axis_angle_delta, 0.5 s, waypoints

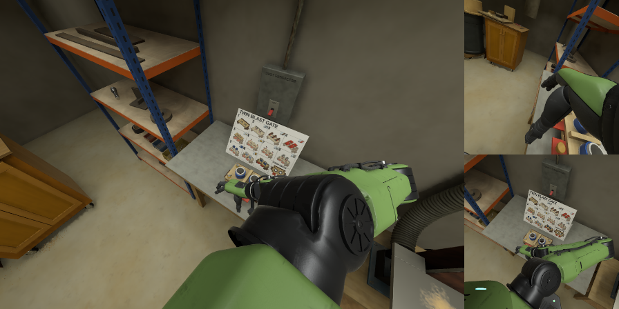R 282 -238 199, 14 24 -96, 99 1 14, 96, tips 15 -12 123, 23 105 124, 6 107 126, -10 40 66. Base. Head -49 52. Camera 100 -57 827, 41 -47 -78, -75 -66 0

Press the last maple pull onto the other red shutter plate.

position: 0.3 0.8 0.7; rotation: 0.77 -0.61 -0.17 1.6; thumb: 0.0 0.0 0.0; index: 0.0 0.0 0.0; middle: 0.0 0.0 0.0; ring: 0.0 0.0 0.0
base: 0.0 0.0 0.0
